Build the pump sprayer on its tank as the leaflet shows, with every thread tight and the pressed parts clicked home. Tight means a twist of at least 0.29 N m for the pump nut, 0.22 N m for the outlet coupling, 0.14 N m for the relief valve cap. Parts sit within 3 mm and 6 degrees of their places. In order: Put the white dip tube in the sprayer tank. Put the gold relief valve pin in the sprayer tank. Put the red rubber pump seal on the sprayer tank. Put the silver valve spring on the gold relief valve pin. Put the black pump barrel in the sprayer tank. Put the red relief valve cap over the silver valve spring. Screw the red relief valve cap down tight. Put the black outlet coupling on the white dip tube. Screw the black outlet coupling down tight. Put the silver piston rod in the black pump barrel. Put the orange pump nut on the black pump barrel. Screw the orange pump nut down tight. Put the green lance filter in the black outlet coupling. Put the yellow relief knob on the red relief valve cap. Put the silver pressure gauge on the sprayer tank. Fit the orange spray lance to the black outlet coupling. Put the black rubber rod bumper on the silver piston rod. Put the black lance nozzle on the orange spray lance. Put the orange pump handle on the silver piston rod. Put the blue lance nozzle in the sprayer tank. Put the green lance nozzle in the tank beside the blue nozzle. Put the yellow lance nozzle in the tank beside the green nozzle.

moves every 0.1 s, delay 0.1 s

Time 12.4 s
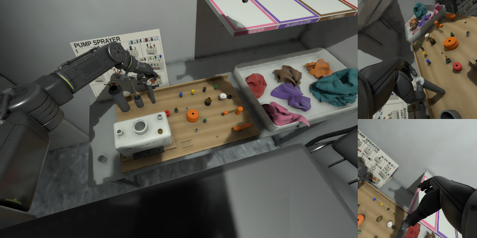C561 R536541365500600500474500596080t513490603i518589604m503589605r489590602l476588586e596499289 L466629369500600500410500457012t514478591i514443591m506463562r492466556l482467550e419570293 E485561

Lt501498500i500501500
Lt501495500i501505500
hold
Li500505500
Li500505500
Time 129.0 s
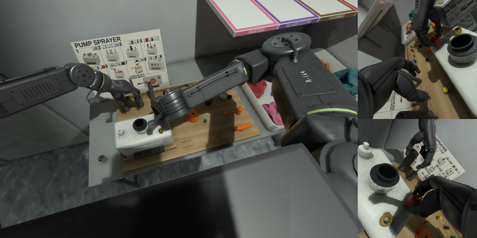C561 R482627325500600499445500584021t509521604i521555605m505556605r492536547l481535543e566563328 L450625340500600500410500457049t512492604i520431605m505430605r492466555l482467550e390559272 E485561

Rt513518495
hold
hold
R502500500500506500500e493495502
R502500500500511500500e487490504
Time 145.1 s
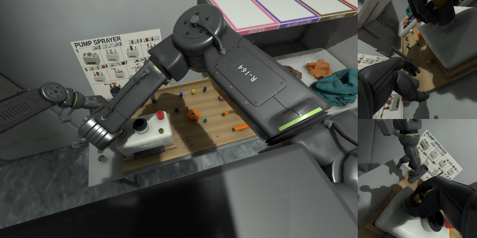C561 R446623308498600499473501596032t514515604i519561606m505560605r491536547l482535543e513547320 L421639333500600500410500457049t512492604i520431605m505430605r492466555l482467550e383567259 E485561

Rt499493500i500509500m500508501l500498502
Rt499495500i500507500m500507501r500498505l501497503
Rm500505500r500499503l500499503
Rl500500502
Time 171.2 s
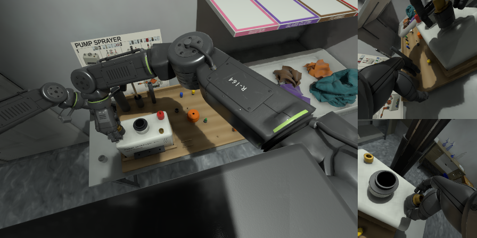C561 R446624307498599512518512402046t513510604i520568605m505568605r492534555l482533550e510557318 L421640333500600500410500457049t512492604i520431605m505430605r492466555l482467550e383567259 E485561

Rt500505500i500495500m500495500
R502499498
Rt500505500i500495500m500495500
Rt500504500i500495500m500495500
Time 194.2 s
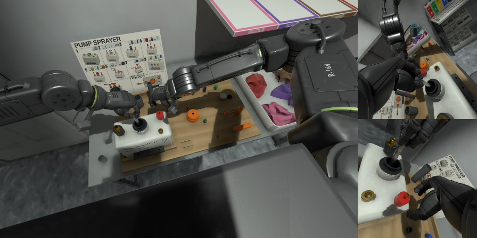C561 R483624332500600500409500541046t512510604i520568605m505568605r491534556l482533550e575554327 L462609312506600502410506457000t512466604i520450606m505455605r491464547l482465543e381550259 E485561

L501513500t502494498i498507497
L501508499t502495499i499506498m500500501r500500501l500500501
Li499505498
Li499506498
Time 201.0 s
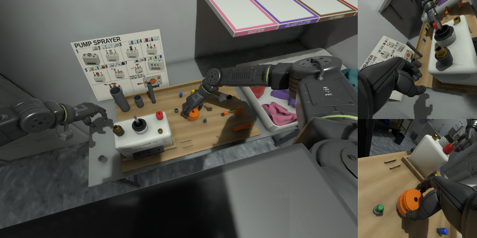C561 R519654346500600500410500457051t512508605i520572605m505571605r491533553l482533548e587570319 L425625316500600500444500417021t512477605i520444605m505444605r492466555l482467550e374554238 E485561

Ri499489499r500500498
Rr500500498l500500498
Rr500500498l500500498
R500498499500499500500
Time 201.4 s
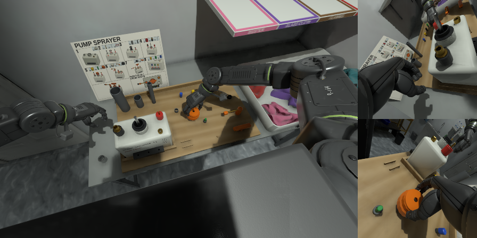C561 R519653346500600500410500457051t512508605i520571605m505571605r492533551l482534545e587570318 L425625316500600500444500417021t512477605i520444605m505444605r492466555l482467550e374554238 E485561

R499488499r500501498l500500498e499493503
R497476498500498499500e501485504
R491461495500496499500e503477504
R485451492499495499500r500501498l500501499e501475505
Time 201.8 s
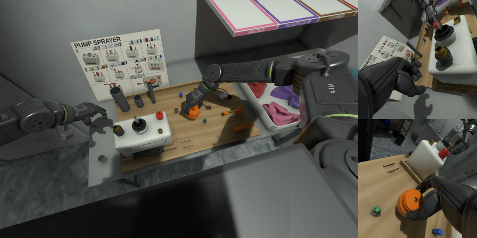C561 R517644345501600500411501454051t512508605i520571605m505571605r492534549l482534544e588565319 L425625316500600500444500417021t512477605i520444605m505444605r492466555l482467550e374554238 E485561

R478445488499493500500e496474507
R474444485499492500500
R469447481499491500500
R465452478499491499500
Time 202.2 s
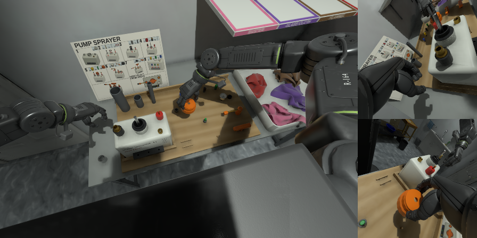C561 R508625340501600500416501446050t512508605i520571605m505571605r492535547l482535543e587556322 L425625316500600500444500417021t512477605i520444605m505444605r492466555l482467550e374554238 E485561

R461456476499490499500
R458458475499490499500e470480514
R455460473499490499500e464480514
R453462471499489499500e461480513
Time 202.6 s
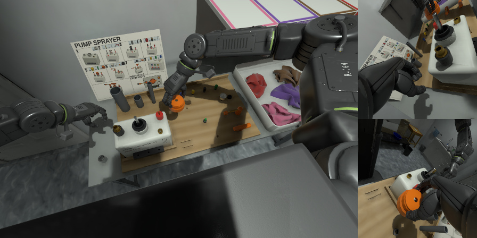C561 R493611331503600499423502436050t512508605i520571605m505571605r492535547l482535543e577549326 L425625316500600500444500417021t512477605i520444605m505444605r492466555l482467550e374554238 E485561

R452466470499489500500e456485512
R451470470499489500500e452486510
R450473470499488500500e447489508
R451476470498487499500e445492505
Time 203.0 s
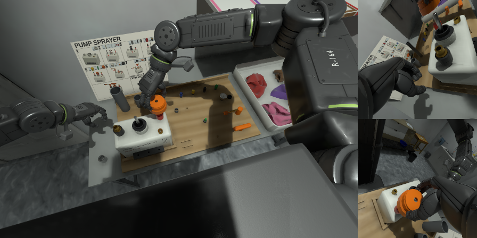C561 R477601322504600499432502427050t512508605i520571605m505571605r492535547l482535543e561543330 L425625316500600500444500417021t512477605i520444605m505444605r492466555l482467550e374554238 E485561

R456486473499487499500e449497502
R463498477499488500500e454504500
R477511485499492500500
R490519492
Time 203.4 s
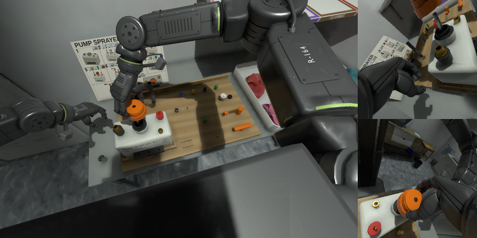C561 R463600314506600498444501417050t512508605i520571605m505571605r492535547l482535543e545543330 L426625316500600500444500417021t512477605i520444605m505444605r492466555l482467550e375554238 E485561

R499523497
R503523499
R503516499
hold
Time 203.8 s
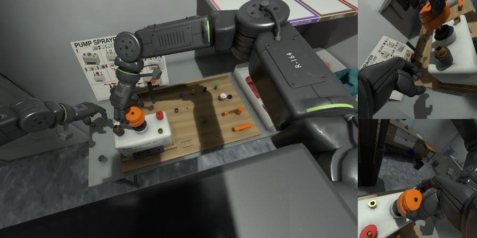C561 R463607313506600497444501417050t512508605i520571605m505571605r492535547l482535543e543548330 L426625316500600500443500417021t512477605i520444605m505444605r492466555l482467550e374554238 E485561

hold
hold
hold
hold
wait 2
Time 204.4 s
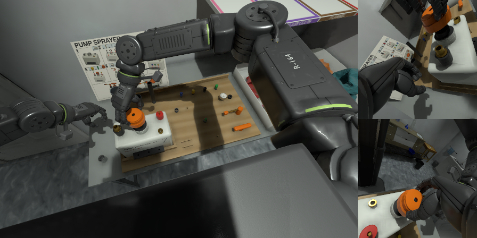C561 R463607313506600497444501417050t512508605i520571605m505571605r492535547l482535543e544549330 L426625316500600500444500417021t512477605i520444605m505444605r492466555l482467550e374554238 E485561

R502499500
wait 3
R502501498501500501500
R503503497
R504504497
R504503497
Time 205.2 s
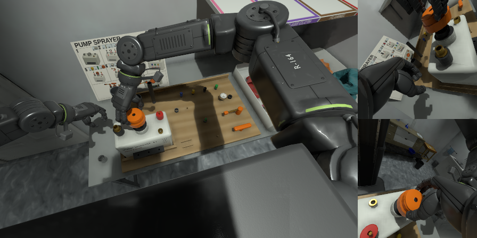C561 R463608313505600498444501417050t512508605i520571605m505571605r492535547l482535543e545549330 L426625316500600500444500417021t512477605i520444605m505444605r492466555l482467550e374554238 E485561

R503502498500500501500
hold
hold
hold
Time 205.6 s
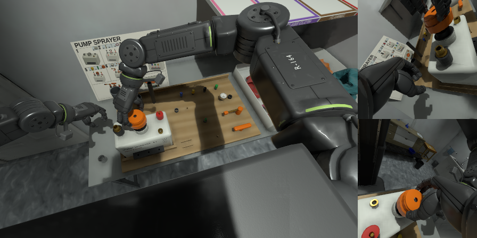C561 R464609313504600498444501417050t512508605i520571605m505571605r492535547l482535543e545549330 L425625316500600500444500417021t512477605i520444605m505444605r492466555l482467550e374554238 E485561

hold
R501500500
R501504500
R502508499
R503512498e497504500
R503516498
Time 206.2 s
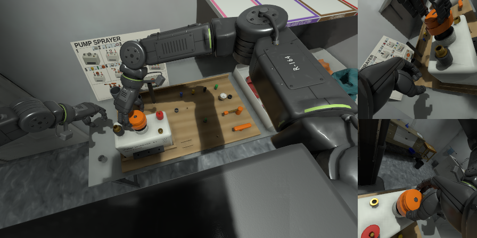C561 R464612313504600498444501417050t512508605i520571605m505571605r492535547l482535543e545551330 L425625316500600500444500417021t512477605i520444605m505444605r492466555l482467550e374554238 E485561

R503518498
R502518498500502500500
R502513498500512500500
R502506499500526500500e514491502
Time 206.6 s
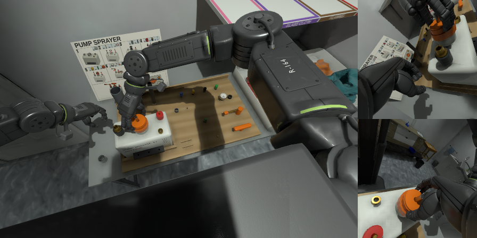C561 R464618313504600498440501420050t512508605i520571605m505571605r492535547l482535543e545553330 L426625316500600500444500417021t512477605i520444605m505444605r492466555l482467550e374554238 E485561

R503501500501543500500t503519497r500501499
R503500500501553500500
R503500499500547500500
R503500499499535501500e489449493
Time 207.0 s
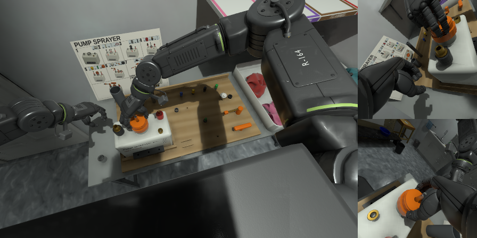C561 R464617313503600497407502462050t512508604i521571605m505571605r492536547l482535543e550541330 L425624316500600500444500417021t512477605i520444605m505444605r492466555l482467550e374554238 E485561

R502500499499525501500
R502499500500522500500e468446484
R504500497500520499500e484473491
R503500497500519499500e509509503
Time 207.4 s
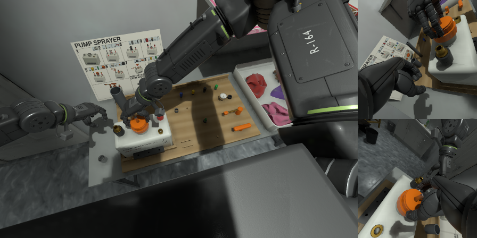C561 R465618313502600496400502493050t512508604i521571605m505571605r492536547l482535543e543525326 L426625316500600500444500417021t512477605i520444605m505444605r492466555l482467550e375554239 E485561

R504500497500528500500
R504500500500544500500
R504500501501558500500e512558509
R503500501501566501500e489546504
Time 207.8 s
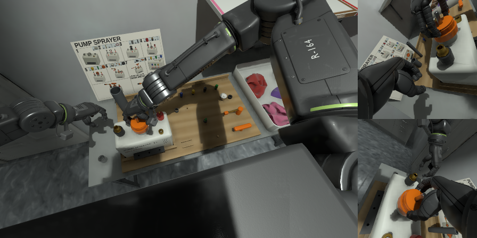C561 R465618312500600495410503544050t513509604i521572605m505571605r492536547l482535543e551541330 L425625315500600500444500417021t512477605i520444605m505444605r492466555l482467550e374554238 E485561

R502500499501567501500e466521500
R501500499500567500500e445494494
R501500499500564500500e432472486
R501500499501559499500e429459478 L501500500
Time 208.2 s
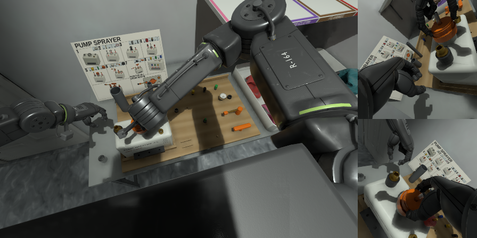C561 R465619313496600495459503591050t513508604i521571605m505570605r492536547l482535543e536543329 L425625316500600500444500417021t512477605i520444605m505444605r492466555l482467550e374554239 E485561

R502500499502545499500e443463477
R502499499502527499500
hold
hold
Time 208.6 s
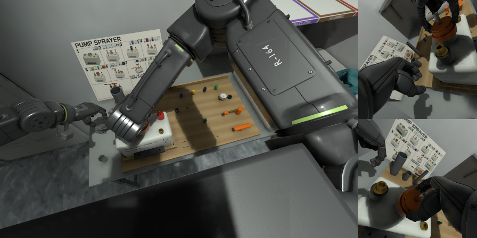C561 R466619313494600499498501600050t512508604i521571605m505570605r492536547l482535543e523534323 L426625316500600500444500417021t512477605i520444605m505444605r492466555l482467550e375554239 E485561

hold
hold
Ri498489499m500493499
Rt501510500i499495500m500497500
R501500500499500500500t500499500i500499500m500499500
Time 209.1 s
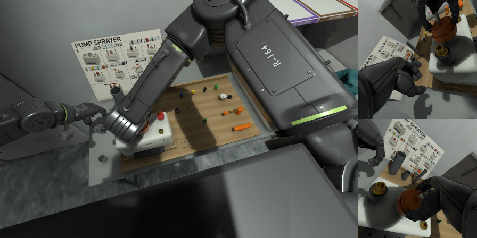C561 R466619313495600499499501600051t513507604i520571605m505570605r492536547l482535543e522534323 L426625316500600500444500417021t512477605i520444605m505444605r492466555l482467550e375554239 E485561

Ri500501500m500501500
Rt500499500i500502500m500502500
Rt500499500i500503500m500503500
Rt500498500i500503500m500503500
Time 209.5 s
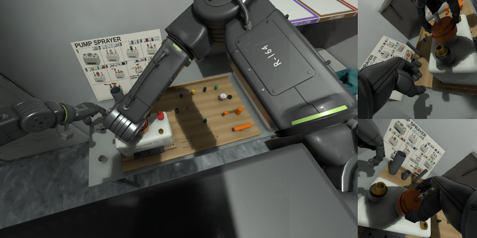C561 R465619313495600498499502600055t513505604i521573605m505572605r492536547l482535543e522534323 L426625316500600500444500417021t512477605i520444605m505444605r492466555l482467550e374554239 E485561

R502499499t500492500i500508500m500508500r500499503l500500502
Rt500494500i500506500l500499503
Rt500496500i499504500r500498506l501498505
Rr500500504
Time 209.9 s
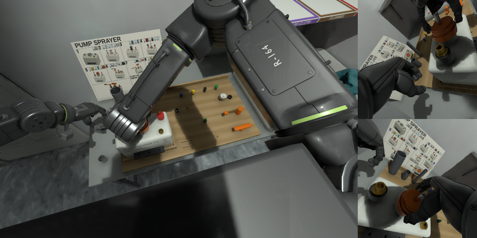C561 R466619313495600498499502600069t513498604i520580605m505580605r492534551l482533547e522534323 L426625316500600500444500417021t512477605i520444605m505444605r492466555l482467550e374554239 E485561

R501499499500493500500r500500502l500500503
R500500499501480500500m501500500r500500502l500500501e508492501
R500500499501463500500t500501500l500500502
R500499499501447499500
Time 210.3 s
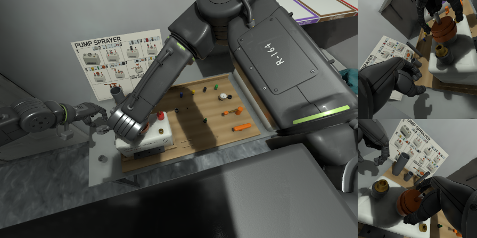C561 R465619313496600498478501598069t513498604i520580605m505580605r492534554l482533549e525532324 L426625316500600500444500417021t512477605i520444605m505444605r492466555l482467550e375554239 E485561

R500498499501436499500r500500502
R500498499502431499500e539483505
R500498499502429499500
R500498499502429499500e510470491
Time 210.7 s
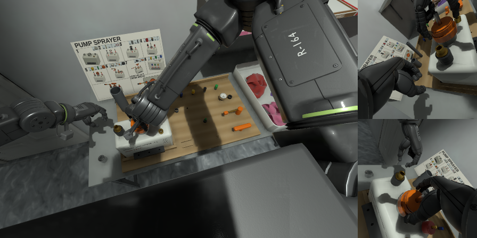C561 R464619312501600498410501543068t513499604i520580605m506580605r492534555l482533550e537526325 L425625316500600500443500417021t512477605i520444605m505444605r492466555l482467550e374554238 E485561

R500498499501429499500
R501498499501429499500
R501497499501429499500e466482482
R501497499502429499500e473503493
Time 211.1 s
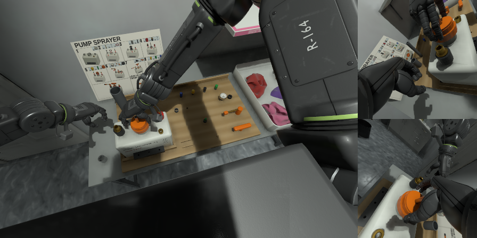C561 R464618312501600501405501470068t513499604i520580605m506580605r492534555l482533550e531516319 L425625316500600500444500417021t512477605i520444605m505444605r492466555l482467550e374554239 E485561

R504499499502429497500e484523506
R505501499503429497500e491539514
R505502501504429497500e493550516
R504502501504430498500e490557514
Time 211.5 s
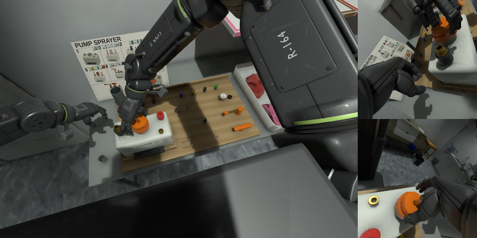C561 R464618311500600506472506404068t513499604i520580605m506580605r492534555l482533550e527526322 L426625316500600500444500417021t512477605i520444605m505444605r492466555l482467550e374554238 E485561

R502501502504433498500e488558509
R502501501503439499500e484550503
R501501501502454499500
R501501500501474499500
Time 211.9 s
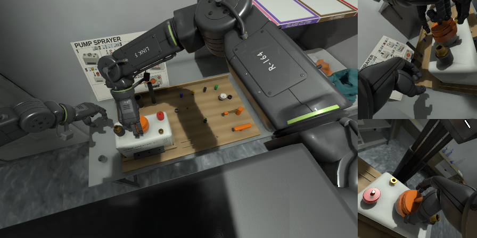C561 R465619312496600507534508406068t513499604i520580605m506580605r492534556l482533550e523543324 L426625316500600500444500417021t512477605i520444605m505444605r492466555l482467550e375554238 E485561

hold
hold
hold
R502499500t500504500i500497500m500497500
Rt500506500i500495500m500495500
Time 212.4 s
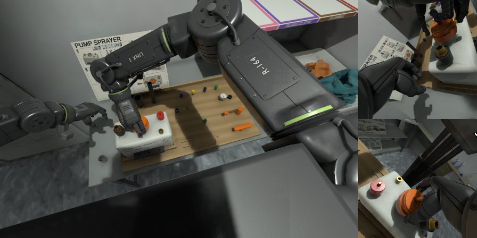C561 R465619312496600508543508410068t513499604i520580605m506580605r492534556l482533550e521544324 L426625316500600500444500417021t512477605i520444605m505444605r492466555l482467550e374554239 E485561

R503498500t500506500i500495500
R503499499500502500500t500506500i500495500m500495500
R502499499500513500500t500506500i500495500m500495500e510504504
R501500499500526500500t500501500i500495500m500495500
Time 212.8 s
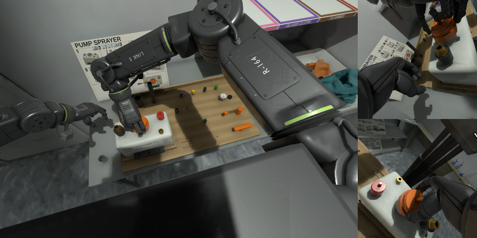C561 R465619312497600508541508409056t513505604i520574605m506574605r492534556l482533550e522544324 L426625316500600500444500417021t512477605i520444605m505444605r492466555l482467550e375554239 E485561

R501500499501544501500i500495500m500495500
R501500500501557501500i500499500e538499512
R501500500500565501500m499495500
R500501501500567501500i500501500
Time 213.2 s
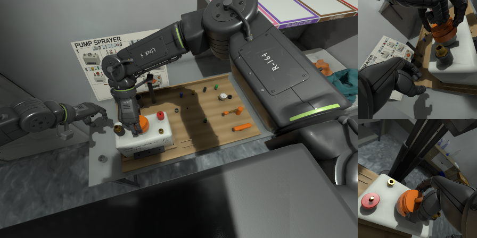C561 R465619312501600510489510401054t512504604i520571605m506572605r492534556l482533550e533543328 L426625316500600500444500417021t512477605i520444605m505444605r492466555l482467550e374554239 E485561

R501501502500568500500t501502500i500499500m500499500e530475502
R500501502500568500500t501509500i500496500m500497499r500500499l500500499
R500501500499568501500t501515500i499492500m500493499r500500497l500500498
R500501499499565501500t501518499i499490500m499490499l501500498
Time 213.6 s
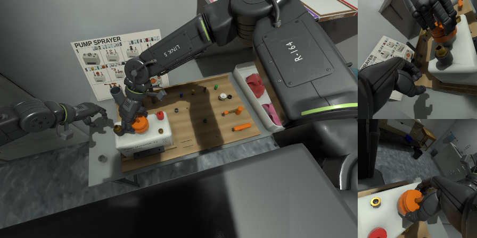C561 R464619313508599506420510441053t513506604i521571605m506572605r492534555l482533550e539529327 L425625316500600500443500417021t512477605i520444605m505444605r492466555l482467550e374554239 E485561

R501500500500552501500t501518499l501500498
R502500501501538500500t503520498r500500498l501501498e453455461
R502500502501528500500r500500498
R503500503501525499500r500500498l500500498e483489486
